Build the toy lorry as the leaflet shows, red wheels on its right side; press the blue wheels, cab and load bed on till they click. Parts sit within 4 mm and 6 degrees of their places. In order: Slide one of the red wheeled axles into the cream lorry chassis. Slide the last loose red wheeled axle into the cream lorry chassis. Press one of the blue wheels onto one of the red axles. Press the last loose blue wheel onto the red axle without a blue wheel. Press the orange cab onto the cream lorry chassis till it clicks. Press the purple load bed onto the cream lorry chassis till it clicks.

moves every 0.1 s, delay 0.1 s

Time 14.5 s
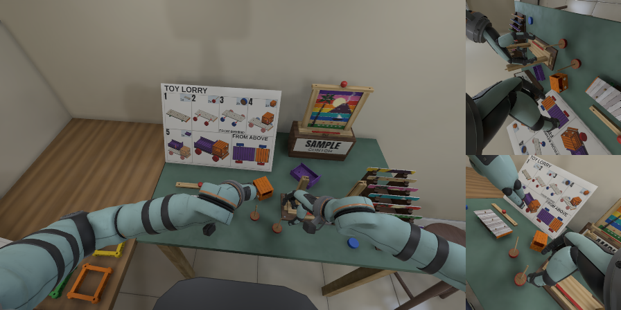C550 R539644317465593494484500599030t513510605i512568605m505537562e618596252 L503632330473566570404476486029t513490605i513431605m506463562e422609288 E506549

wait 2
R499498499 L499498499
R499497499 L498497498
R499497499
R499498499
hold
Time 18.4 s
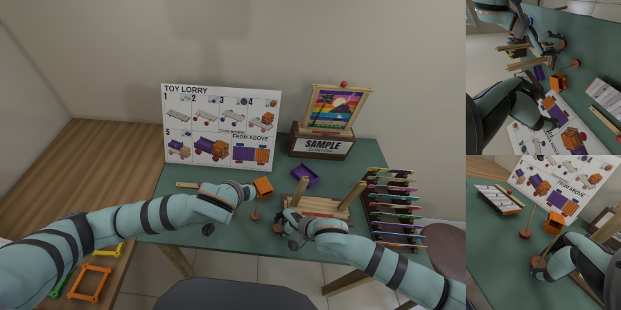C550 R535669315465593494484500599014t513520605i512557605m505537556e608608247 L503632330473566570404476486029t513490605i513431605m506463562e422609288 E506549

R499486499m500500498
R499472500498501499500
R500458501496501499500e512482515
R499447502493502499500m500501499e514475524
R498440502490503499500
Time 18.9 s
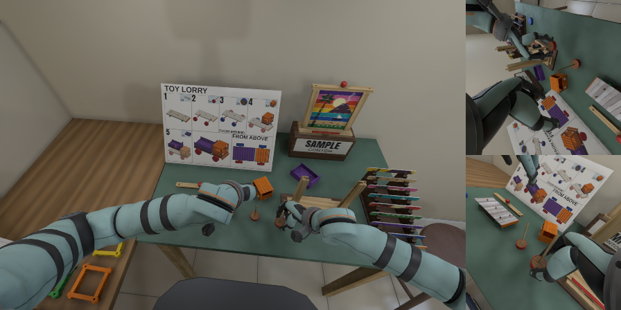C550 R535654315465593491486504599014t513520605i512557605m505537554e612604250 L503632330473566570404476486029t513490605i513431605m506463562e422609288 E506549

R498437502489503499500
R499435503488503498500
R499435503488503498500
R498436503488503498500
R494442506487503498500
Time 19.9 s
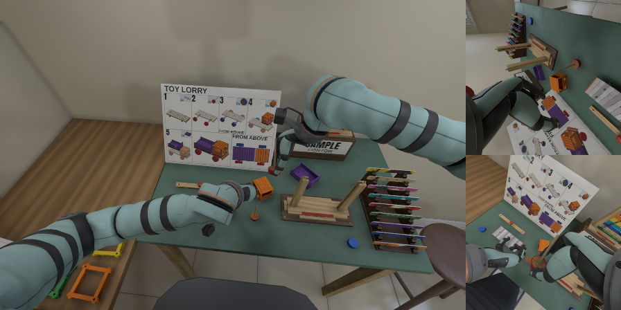C550 R525602325467582454501549587015t513520605i512557605m505538553e605566291 L503632330473566570404476486029t513490605i513431605m506463562e422609288 E506549

R465517526487505498500
R474528518491504498500e460516513
R481536514493503499500
R484540512493503499500
R485541511493503499500
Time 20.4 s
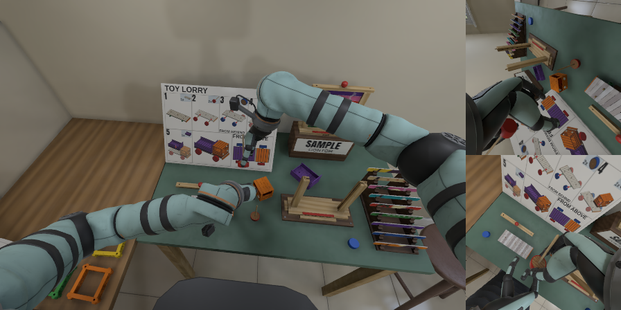C550 R506615338466569436509570571015t513520605i512557605m505538553e580569303 L503632329473566570404476486029t513490605i513431605m506463562e422609287 E506549

R485541512493503499500
R485541512494503499500
R485540510494503499500
R489531503495503499500
R495519496497502499500
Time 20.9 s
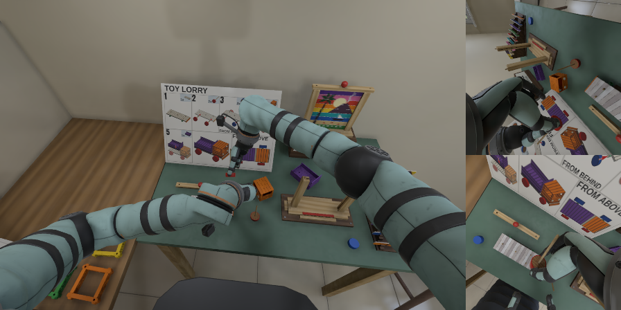C550 R498636344464559428514580558015t513520605i512557605m505538553e556577303 L503632329473566570404476486029t513490605i513431605m506463562e422609287 E506549

R501507490
R504497486
R505494487
R504495490
hold
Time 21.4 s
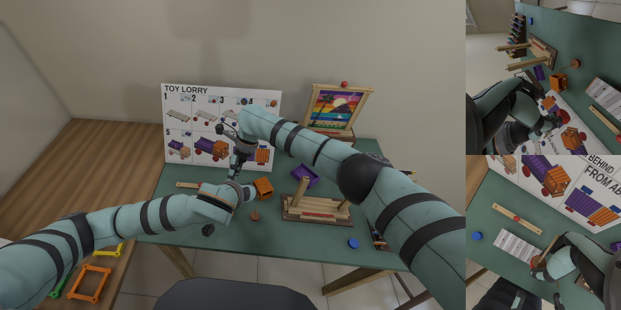C550 R498639340463558428515581557015t513520605i512557605m505538553e558580302 L503632329473566570404476486029t513490605i513431605m506463562e422609287 E506549

R500498498
hold
hold
hold
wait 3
L498502502t500499500i500501500
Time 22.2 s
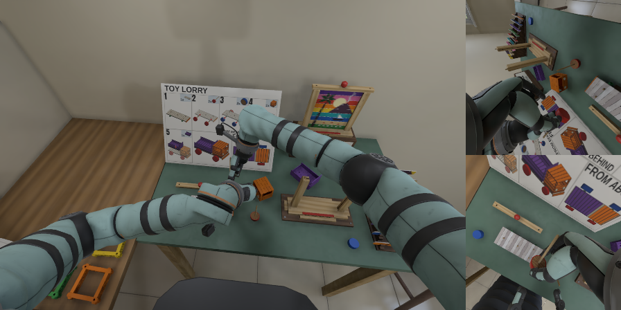C550 R498638339463558427515581557015t513520605i512557605m505538553e560580301 L503632329473566570404476486029t513490605i513431605m506463562e422609287 E506549

L495505505499500500500
L493507507
L492509509
L493510509
L496508508
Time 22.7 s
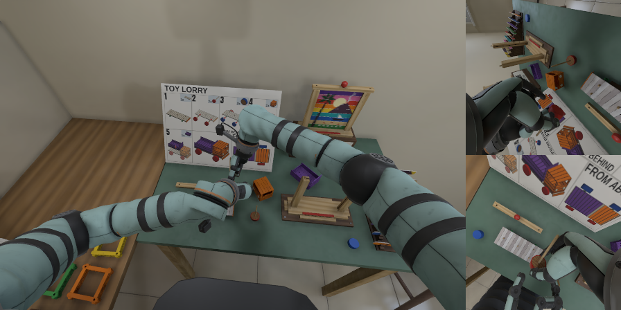C550 R498638339463558427515581557015t513520605i512557605m505538553e560580301 L500635333473567569404476486028t513489605i513432605m506463562e419608288 E506549

L498505506
L499503504
hold
L500499499
Lt500498500i500503500
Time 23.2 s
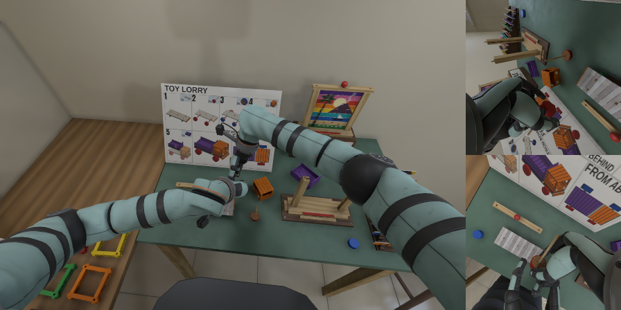C550 R498638339463558427515581557015t513520605i512557605m505538553e560580301 L498639336473567569404476486028t513489605i513432605m506463562e417607288 E506549

Lt500495500i500505500
Li500505500
Lt500495500i500505500
Lt500496500i500505500
Lt500496500i500505500
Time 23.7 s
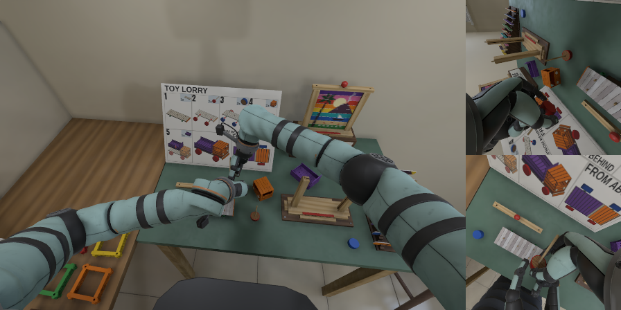C550 R498638339463558427515581557015t513520605i512557605m505538553e560580301 L498639336473567569404476486020t513484605i513439605m506463562e417607288 E506549

Lt500496500i500505500
Lt500495500i500505500
Lt500497499i500503499
Lt500492498i501508498m500500498
Lt501487496i502513496m500500497
hold
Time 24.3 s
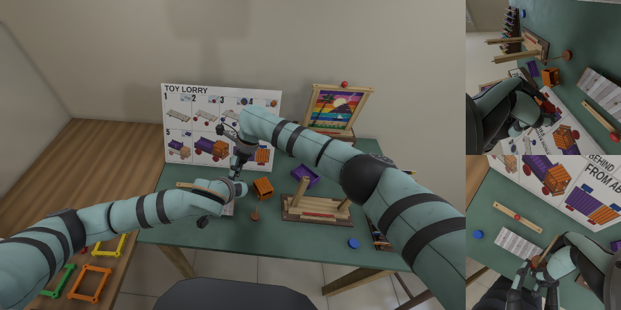C550 R498638339463558427515581557015t513520605i512557605m505538553e560580301 L498639336473567569404476486015t513481604i513443605m506463561e417607288 E506549

Lt501486497i502514496m500500497
hold
Lm500500497
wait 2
Lm500500498
hold
L501498499
Lm500499498
